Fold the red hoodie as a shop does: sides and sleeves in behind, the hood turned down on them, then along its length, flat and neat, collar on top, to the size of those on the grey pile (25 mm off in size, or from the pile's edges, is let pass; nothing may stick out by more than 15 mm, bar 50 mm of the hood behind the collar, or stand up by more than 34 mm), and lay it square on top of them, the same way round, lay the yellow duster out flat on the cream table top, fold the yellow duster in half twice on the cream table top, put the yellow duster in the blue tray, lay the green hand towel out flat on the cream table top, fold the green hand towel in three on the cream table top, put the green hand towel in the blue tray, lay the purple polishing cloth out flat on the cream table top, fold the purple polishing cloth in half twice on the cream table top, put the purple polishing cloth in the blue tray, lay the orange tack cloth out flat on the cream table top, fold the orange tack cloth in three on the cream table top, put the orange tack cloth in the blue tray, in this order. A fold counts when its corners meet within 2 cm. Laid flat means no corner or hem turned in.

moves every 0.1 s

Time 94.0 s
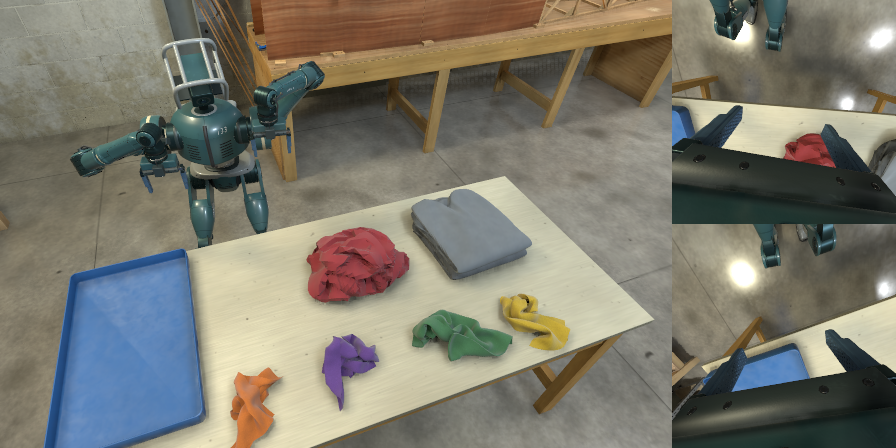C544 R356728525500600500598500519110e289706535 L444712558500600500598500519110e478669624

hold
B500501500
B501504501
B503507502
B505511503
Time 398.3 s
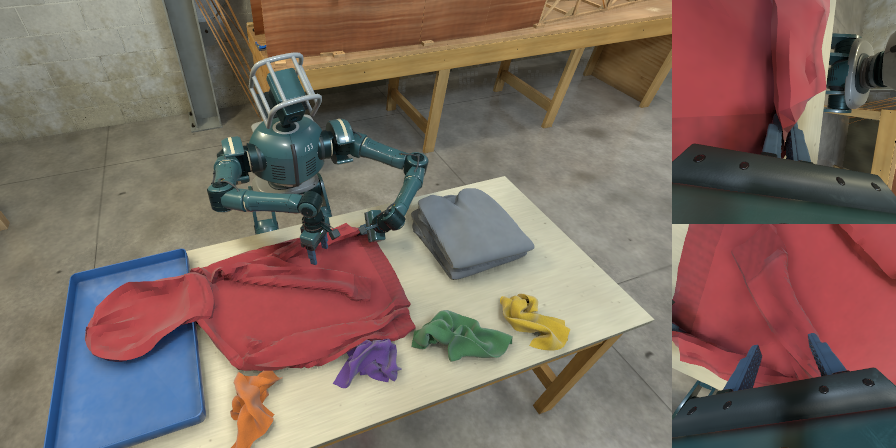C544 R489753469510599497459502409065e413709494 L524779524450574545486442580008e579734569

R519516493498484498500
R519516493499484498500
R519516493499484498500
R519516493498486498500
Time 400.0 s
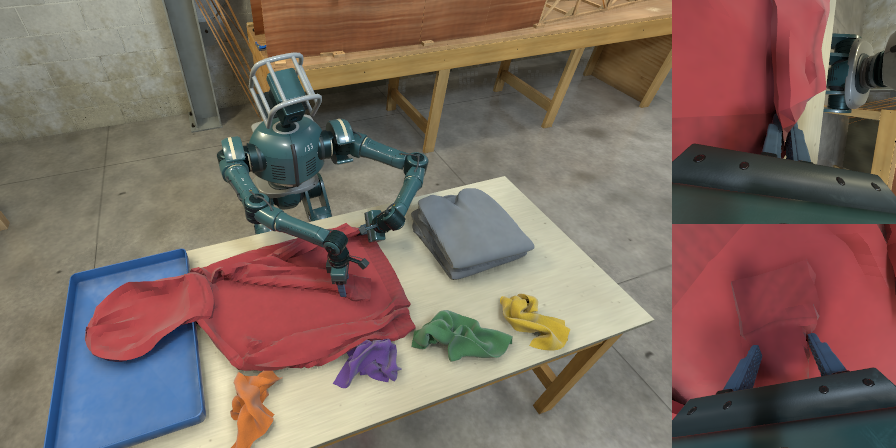C544 R509781460514599499487501401061e437727499 L524779524450574545486442580008e579734569

R500500500500500500490
R500500500500500500490
R500500500500500500490
R500500500500500500490
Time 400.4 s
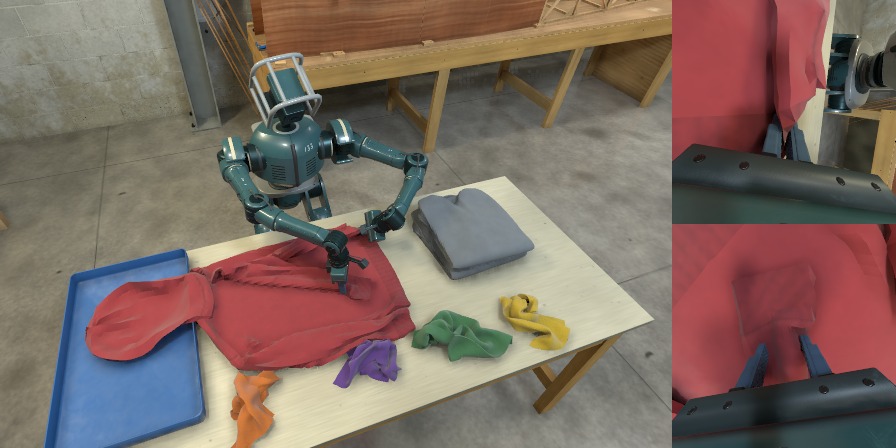C544 R509781460514599499487501401043e437727499 L524779524450574545486442580008e579734569

R500500500500500500490
R500500500500500500490
R500500500500500500490
R500500500500500500490
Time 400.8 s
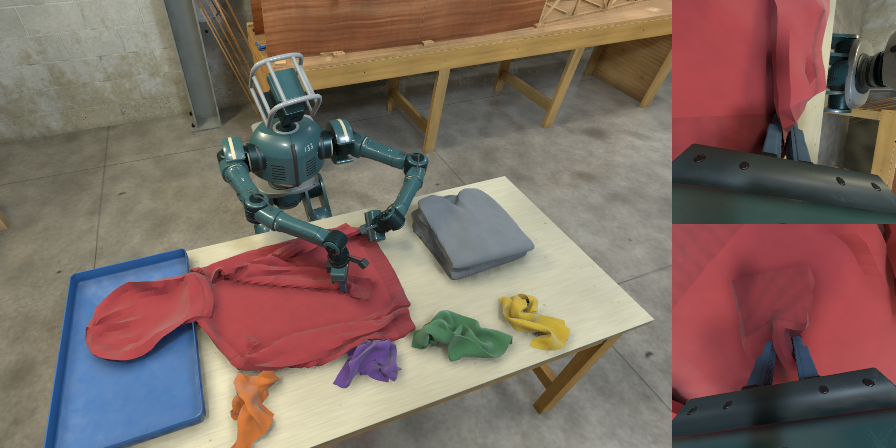C544 R509781460514599499487501401024e437727499 L524779524450574545486442580008e579734569

R500500500500500500490
R500501500500500500490
R500501500500500500492
R500500500500500500493
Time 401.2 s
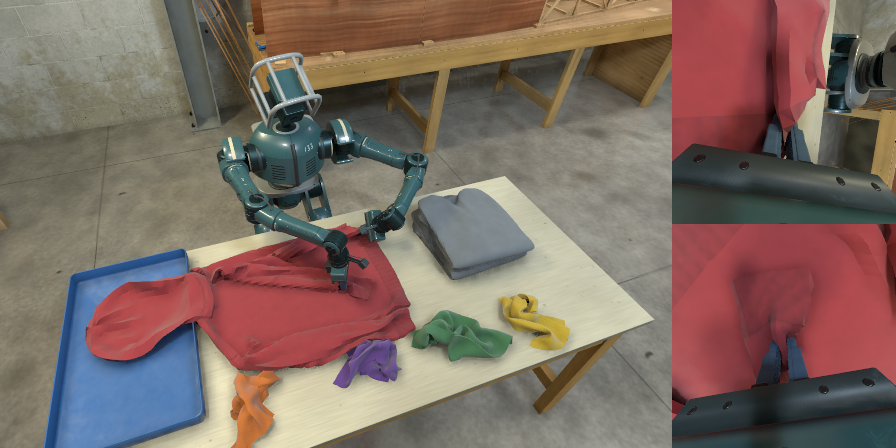C544 R509781460514599499487501401010e437727499 L524779524450574545486442580008e579734569

R500500500500500500494
R500500500500500500495
R500501500500500500495
R500501500500500500495
R500501500500500500495
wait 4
R499489503499498500500
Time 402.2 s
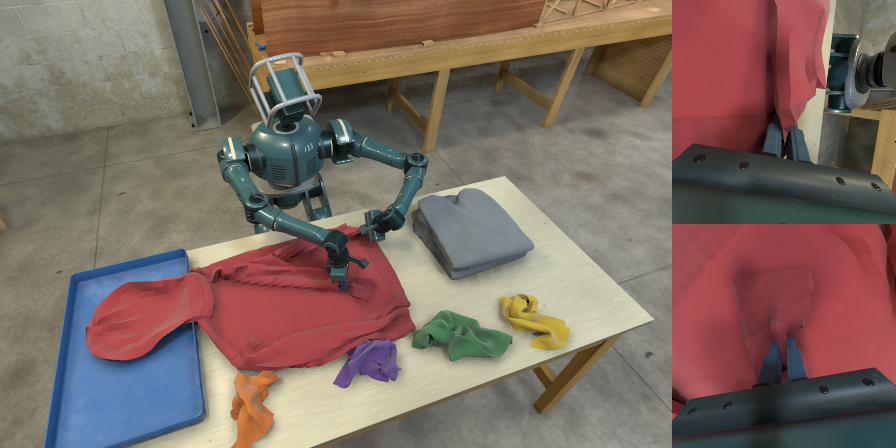C544 R509781461514599499488501401009e437727499 L524779524450574545486442580008e579734569

R498478506499497499500
R498474508500496498500
R499476508500496499500
R498476508500496499500
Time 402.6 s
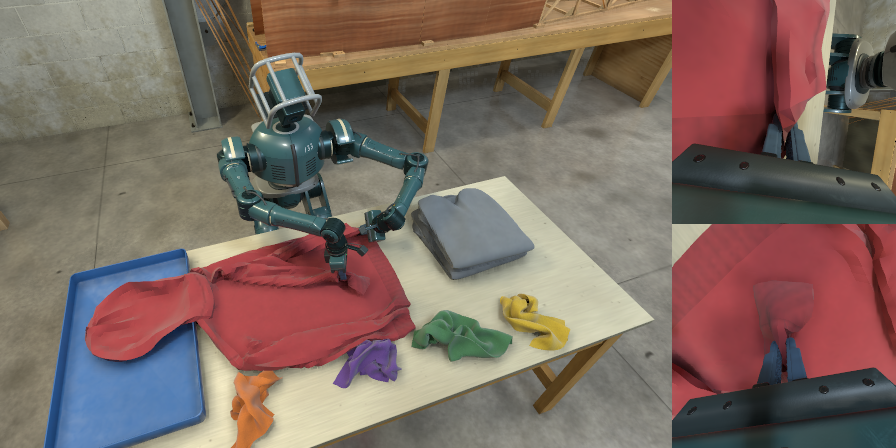C544 R508770464516599498493500400009e432721498 L524779524450574545486442580008e579734569

R498478508500496499500
R498487504500498499500
R500496502
hold
hold
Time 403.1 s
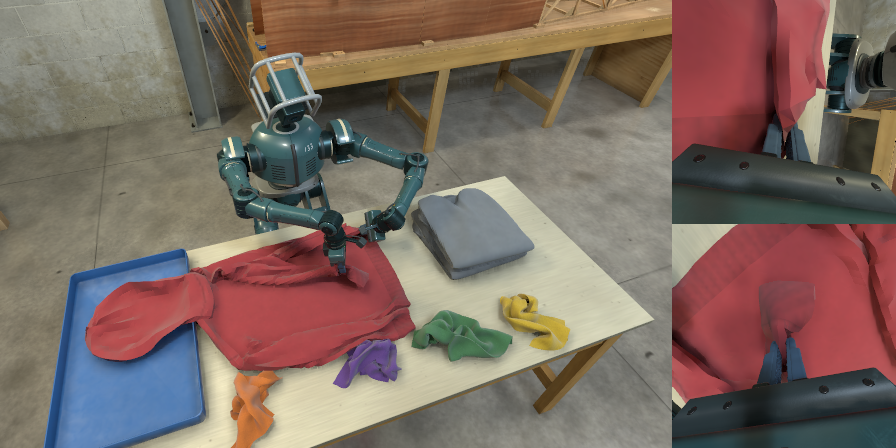C544 R508765466517598499496500400009e430718497 L524779524450574545486442580008e579734569

R500500500
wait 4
R499495514500496499500
R497490527500493497500
R496487531501492497500
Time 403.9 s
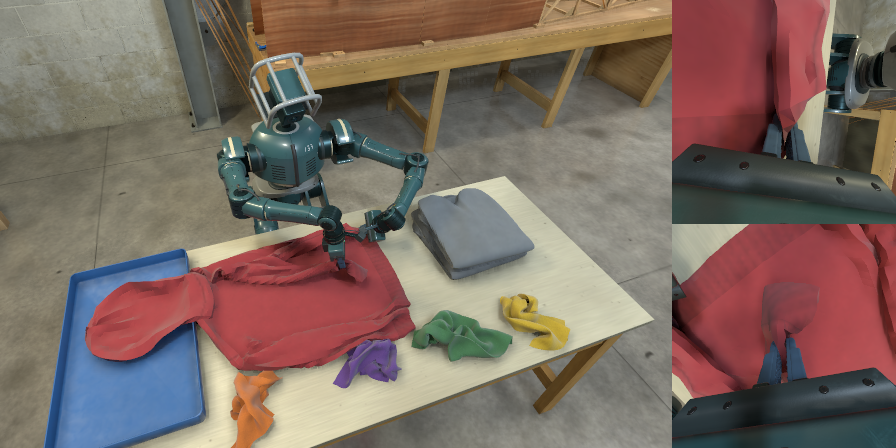C544 R507763472519598500501499400009e426717496 L524779524450574545486442580008e579734569

R497487531501492497500
R498489531501492497500
R497490531501492497500
R495495530501492498500
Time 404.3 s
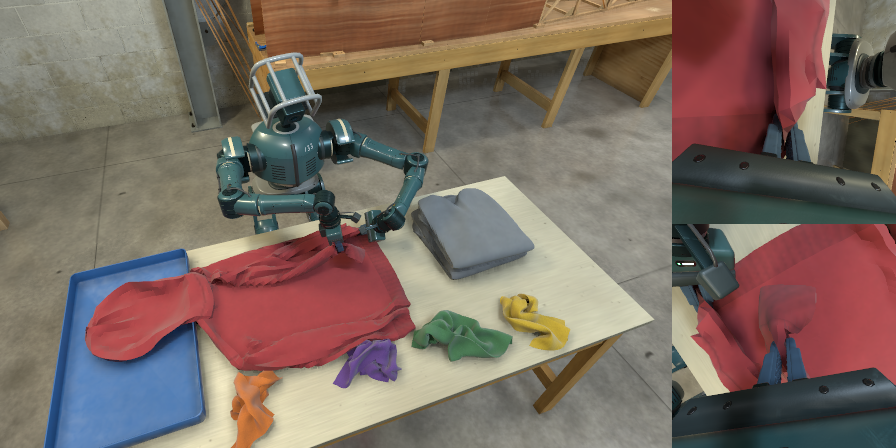C544 R506758484523597503511500401009e419716494 L524779524450574545486442580008e579734569

R494499529501493499500
R494501530501494499500
R494502530500494499500e491497499
R494502530500494499500
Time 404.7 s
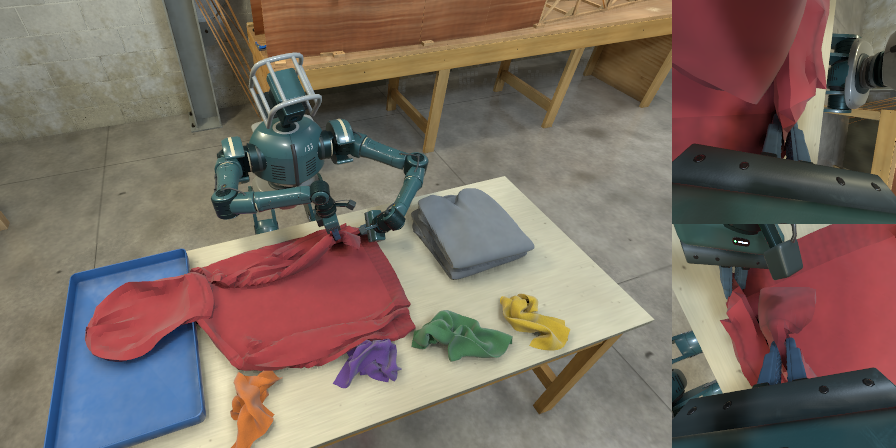C544 R503758499525597506522500402009e414715493 L524779524450574545486442580008e579734569

R493501530501494499500
R494501531501494499500
R494503529501495499500
R495512516500497500500
